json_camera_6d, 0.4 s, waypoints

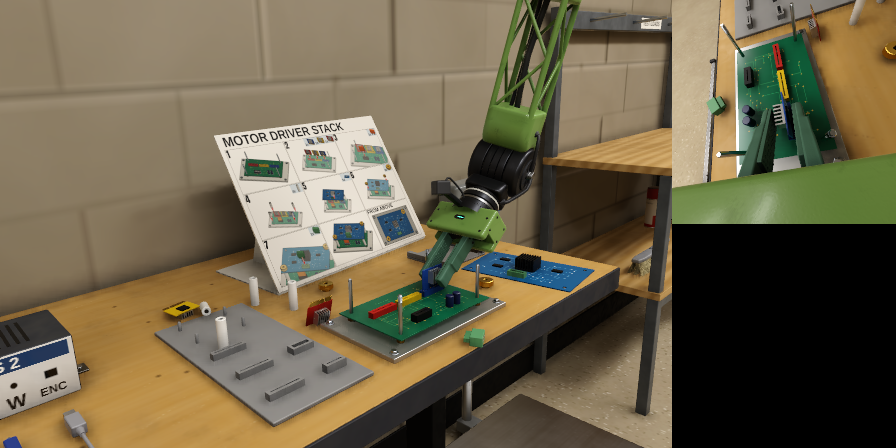R 147 91 858, -55 78 -31, -65 -17 74, 22. Base. Camera 1157, -5 -96 -26
{"arm": {"position": [0.147, 0.091, 0.858], "rotation": [-0.522, -0.607, -0.599, -0.652, -0.169, 0.739], "gripper": 0.022}, "base": [0.000, 0.000, 0.000]}

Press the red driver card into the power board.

{"arm": {"position": [0.147, 0.083, 0.856], "rotation": [-0.523, -0.606, -0.599, -0.652, -0.167, 0.739], "gripper": 0.022}, "base": [0.000, 0.000, 0.000]}
